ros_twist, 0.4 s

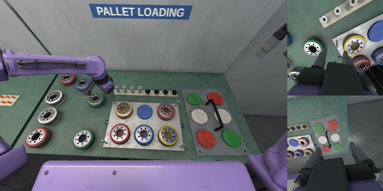R 475 -490 384, 0 0 -100, 0 -100 0, 94. L 459 193 131, 0 -1 -100, -64 -77 0, 52. Base. Head 0 57. Camera 120 0 647, 54 0 -84, 0 -100 0

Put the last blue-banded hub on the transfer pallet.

right_twist: {linear: {x: 0.000, y: 0.000, z: 0.000}, angular: {x: 0.00, y: 0.00, z: 0.00}}
right_gripper: {position: 0.094}
left_twist: {linear: {x: 0.121, y: 0.197, z: -0.003}, angular: {x: 0.00, y: 0.00, z: 0.00}}
left_gripper: {position: 0.052}
cmd_vel: {linear: {x: 0.000, y: 0.000}, angular: {z: 0.000}}
head: {pan: 0.00, tilt: 0.00}
